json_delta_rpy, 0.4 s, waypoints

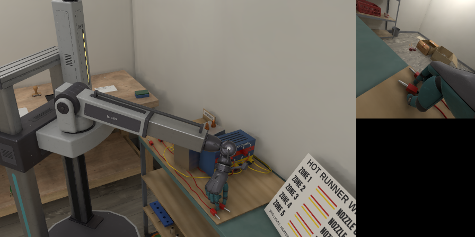R 755 -11 875, 22 -7 -97, -30 -95 0, 13, tips 15 25 122, 15 70 123, 6 37 87, -8 31 78, -18 32 70. Base. Camera 1038 -1094 1884, -36 80 -48, 91 41 1

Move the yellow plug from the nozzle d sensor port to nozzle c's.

{"arm": {"position": {"x": -0.1, "y": 0.0, "z": 0.1}, "rotation": {"roll": 0.0, "pitch": 0.0, "yaw": -0.1}, "grip": 0.06, "thumb": {"thumb_x": 0.0, "thumb_y": 5.0, "thumb_z": 0.0}, "index": {"index_x": 0.5, "index_y": -6.6, "index_z": -0.5}, "middle": {"middle_x": 0.0, "middle_y": 0.1, "middle_z": 0.2}, "ring": {"ring_x": 0.0, "ring_y": -0.1, "ring_z": -0.4}, "little": {"little_x": 0.2, "little_y": 0.1, "little_z": 0.4}}}
